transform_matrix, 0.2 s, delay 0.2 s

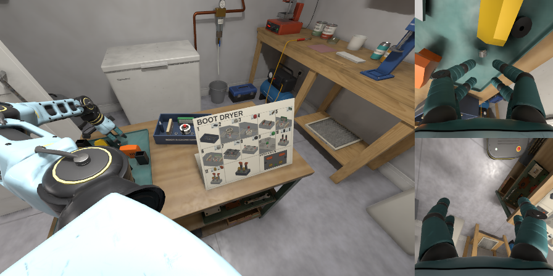R 382 -259 314, 0 0 -100, 0 100 0, 112, tips 19 -66 131, 19 66 131, -19 66 131, -19 -66 131. L 191 717 55, 26 1 -97, 1 100 1, 27, tips 18 22 131, 19 -21 131, -19 -21 131, -19 21 131. Base. Head 42 48. Camera 110 54 607, 50 45 -74, 67 -74 0
right matrix: -1.000 0.001 -0.001 0.382 0.001 1.000 0.001 -0.259 0.001 0.001 -1.000 0.314; gripper: 0.112; thumb: 0.019 -0.066 0.131; index: 0.019 0.066 0.131; middle: -0.019 0.066 0.131; ring: -0.019 -0.066 0.131
left matrix: -0.967 0.005 0.256 0.191 0.008 1.000 0.008 0.717 -0.255 0.010 -0.967 0.055; gripper: 0.027; thumb: 0.018 0.022 0.131; index: 0.019 -0.021 0.131; middle: -0.019 -0.021 0.131; ring: -0.019 0.021 0.131
base: 0.000 0.000 0.000
head: 0.734 0.839

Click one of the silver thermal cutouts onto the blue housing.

right matrix: -1.000 0.001 -0.002 0.382 0.001 1.000 0.001 -0.259 0.002 0.001 -1.000 0.313
left matrix: -0.924 -0.080 0.374 0.185 -0.073 0.997 0.033 0.717 -0.376 0.003 -0.927 0.030; thumb: 0.018 0.021 0.131; ring: -0.019 0.022 0.131
